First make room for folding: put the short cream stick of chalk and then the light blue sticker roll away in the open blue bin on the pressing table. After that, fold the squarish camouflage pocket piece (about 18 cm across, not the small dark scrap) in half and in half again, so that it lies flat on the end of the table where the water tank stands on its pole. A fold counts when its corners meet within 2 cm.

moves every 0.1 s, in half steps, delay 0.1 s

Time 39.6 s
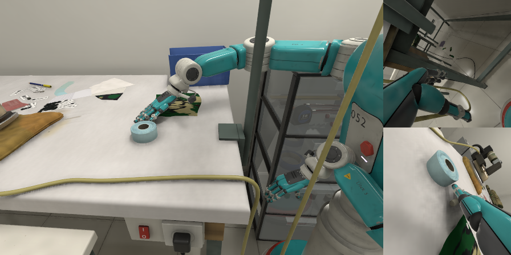C531 R475569373495600498407495463020t537569549i518595564m503603565r488596564l474581556e544526397 L551604336500600500600500491063t510508581i514431582m503430583r492430580l481431568e584582285

R530498498500490498500e513498518
R526498498500492498500
R522498499502494498500m500499501
R514498498
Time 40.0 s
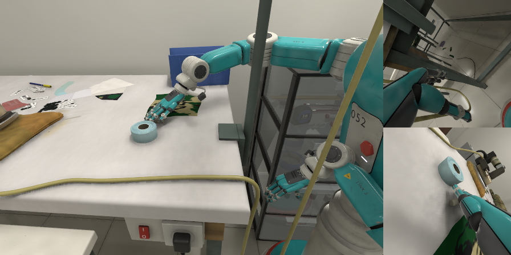C531 R480568373496600498409496458020t537569549i518595564m503602566r488596564l474581556e546525401 L551604336500600500600500491063t510508581i514431582m503430583r492430580l481431568e584582285

hold
R504500497
hold
R504496499
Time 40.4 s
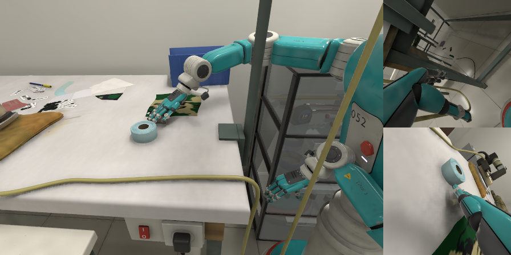C531 R481569373497600499410496457020t537569549i518595564m503602567r488596564l474581556e547525401 L551604336500600500600500491063t510508581i514431582m503430583r492430580l481431568e584582285

R502480498
R497464496498502500500
R495460497494514501500
R496466499492528499500
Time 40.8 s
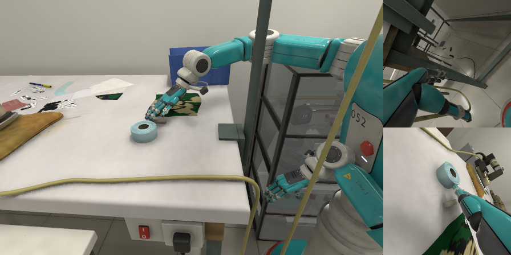C531 R480563373497600497408496461020t537569549i518595564m503602567r488596564l474581556e547523401 L551604336500600500600500491063t510508581i514431582m503430583r492430580l481431568e584582285

R498472500490536497500
R498476498488536498500
R498478498488536498500
R498480498490536497500
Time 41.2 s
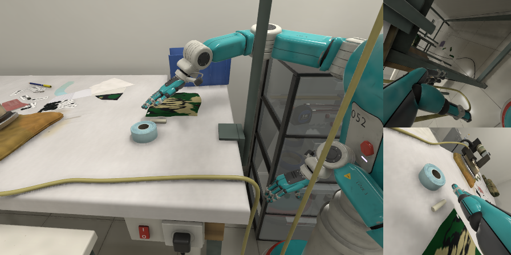C531 R478558373497599489401495487020t537569549i518595564m503602567r488596564l474581556e547520401 L551604336500600500600500491063t510508581i514431582m503430583r492430580l481431568e584582285

R498484498490536499500
R500488498490536503500
R499494496492536503500e499484490
R499498496493538505500
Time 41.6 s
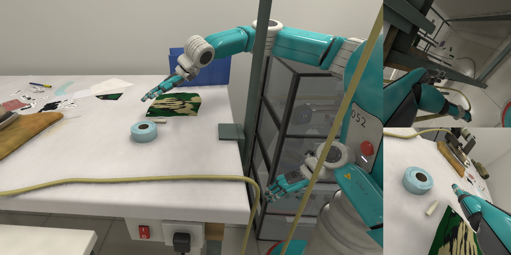C531 R477555373491598483402494518020t537569549i518595564m503602567r488596564l474581556e547517400 L551604336500600499600500491063t510508581i514431582m503430583r492430580l481431568e584582285

R499498496493538505500
R499500496493538505500
R499498494493538505500
R499498494493536505500
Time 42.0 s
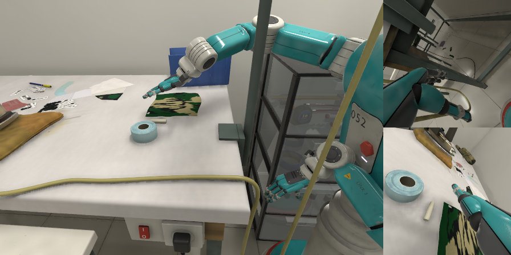C531 R476555372484597482410493542020t537569549i518595564m503602567r488596564l474581556e546515398 L551604336500600500600500491063t510508581i514431582m503430583r492430580l481431568e584582285

R499498496495536505500
R499500496495538505500
R499500496493538507500
R499500494493536507500
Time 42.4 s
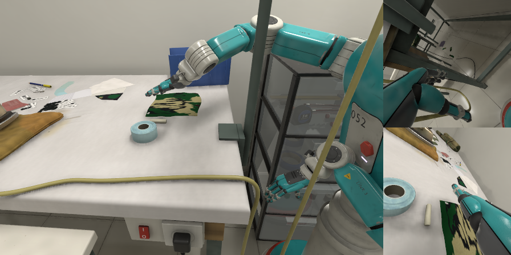C531 R475555372475595483425492566020t537569549i518595564m503602567r488596564l474581556e544515394 L551604336500600500600500491063t510508581i514431582m503430583r492430580l481431568e584582285

R499498494493536505500
R499498496493538505500
R499500496493538505500
R499500496495536505500e485502466
